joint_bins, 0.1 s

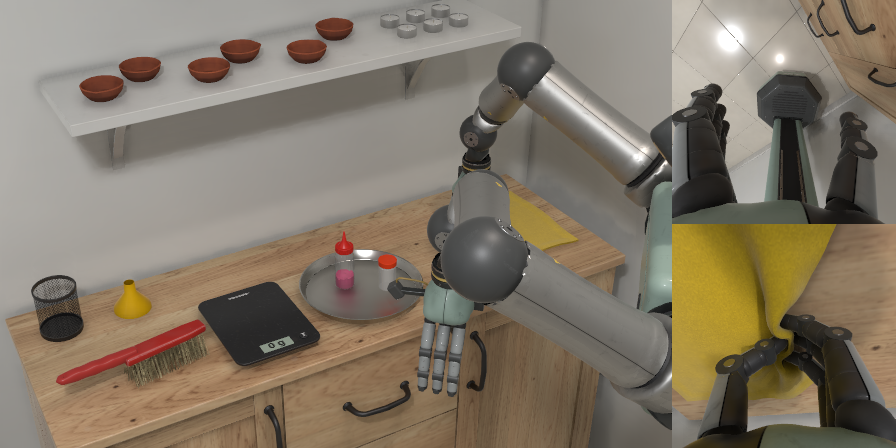R joints 126 5 129 100 43 28 123, 474 -514 818, 0 0 -100, 73 68 0, 3, tips 0 -5 140, 23 4 143, 0 15 147, -23 4 144. L joints 131 23 -108 121 -69 31 -83, 415 70 940, 0 0 -100, 0 -100 0, 126, tips 0 76 145, 23 -74 147, 0 -74 147, -23 -74 147. Torso joints 585. Camera 207 1291 1929, 26 -82 -52, -96 -29 -2

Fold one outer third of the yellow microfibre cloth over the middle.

129 128 128 128 128 129 128 0 128 125 129 128 129 129 128 129 129 128 129 129 128 128 128 128 128 128 128 255 128 128 128 128 128 128 128 128 128 128 128 128 128
